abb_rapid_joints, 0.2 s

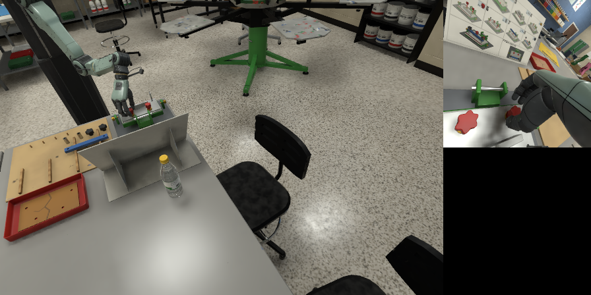R joints -22 23 87 -35 -96 63, 661 121 997, -1 0 -100, 66 -76 0, 41, tips 20 23 150, 31 82 150, 8 83 150, -13 49 77. Torso joints 784. Base. Camera 1830 -145 1747, -57 42 -71, 64 76 -7
MoveAbsJ [-22.3,23.4,87.5,-34.9,-96.5,62.6], vmax, fine, tool0;
g_MoveTo 40.6;
Set_thumb [19.6,22.9,149.7];
Set_index [31.0,82.3,150.0];
Set_middle [7.9,82.9,150.3];
Set_ring [-13.4,48.6,77.2];
Set_torso [784.0];
Set_base [0.0,0.0,0.0];

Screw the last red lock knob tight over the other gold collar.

MoveAbsJ [-22.2,23.0,88.2,-34.9,-96.7,62.4], vmax, fine, tool0;
g_MoveTo 22.5;
Set_thumb [26.4,38.5,147.2];
Set_index [31.0,82.4,150.0];
Set_middle [7.9,83.3,150.3];
Set_ring [-13.4,48.6,77.3];
